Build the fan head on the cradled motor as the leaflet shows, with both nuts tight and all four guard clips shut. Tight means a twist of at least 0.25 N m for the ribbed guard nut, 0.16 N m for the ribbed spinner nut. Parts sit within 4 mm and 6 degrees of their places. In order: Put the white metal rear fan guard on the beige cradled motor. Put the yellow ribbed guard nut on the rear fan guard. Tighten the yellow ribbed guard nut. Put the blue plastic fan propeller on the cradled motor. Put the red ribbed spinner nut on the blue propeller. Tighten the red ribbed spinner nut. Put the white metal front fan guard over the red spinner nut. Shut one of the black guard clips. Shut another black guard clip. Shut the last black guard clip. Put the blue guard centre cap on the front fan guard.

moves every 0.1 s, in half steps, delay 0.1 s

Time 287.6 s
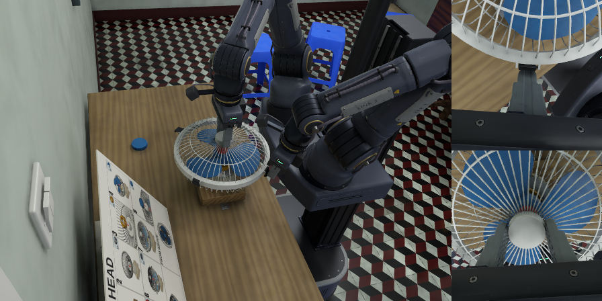C545 R518674435500600500473500596043e544590504 L551688417482598510548500588000e626586413

L494500506
L496500504
L497500503
L497500503
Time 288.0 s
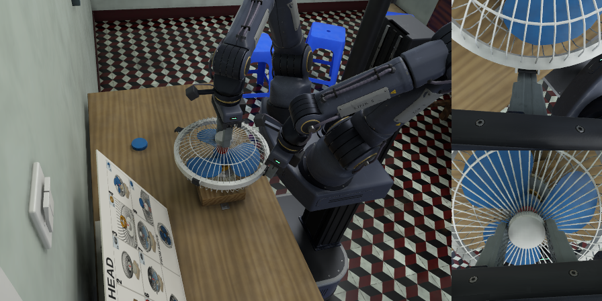C545 R518674435500600501473499596043e544590504 L550688417482598510548500587000e625586412

hold
hold
R504500501500500500500
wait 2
L503494503
L507488501
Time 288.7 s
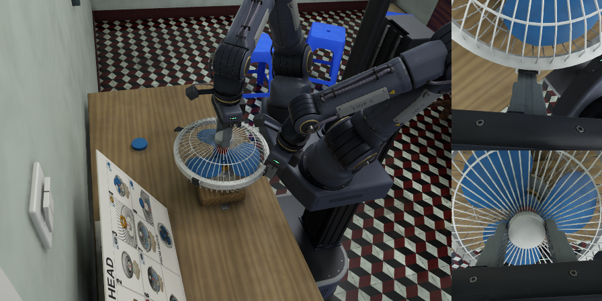C545 R518674435500600501473500596043e544590504 L550688417482598510548500587000e625586412

L513482496e527502527
R501498501 L517476489
L513466479500500497500
L507458470500500494500
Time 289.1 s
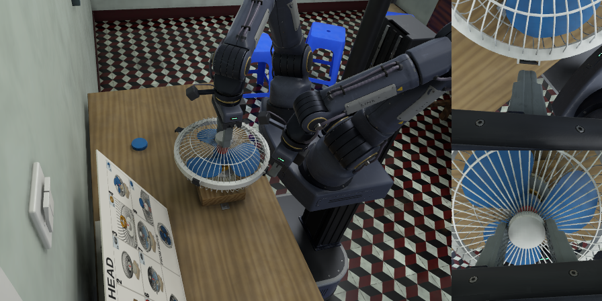C545 R518674434500600501473500596043e544590504 L552682414483598510549499587000e630587417

L503462469
L503468472501500496500
L501480482500500497500
L500488489
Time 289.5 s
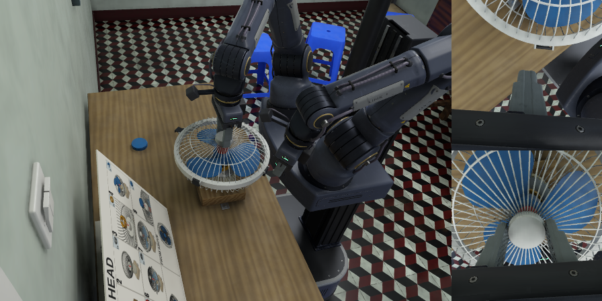C545 R518674434500600500473500596043e544590504 L552676408485598511548498588000e631587418

L500494497499500499500
hold
hold
hold
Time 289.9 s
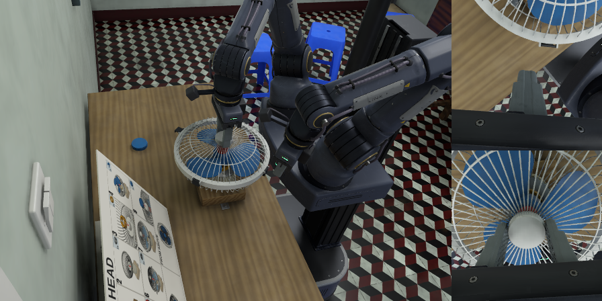C545 R518674434500600500473500596043e544590504 L552676408486598510548498588000e631587418

L503496497500498500514
L504492490499494499523
L504484476499488496500
L504478465497484494528
L503472449497476492500
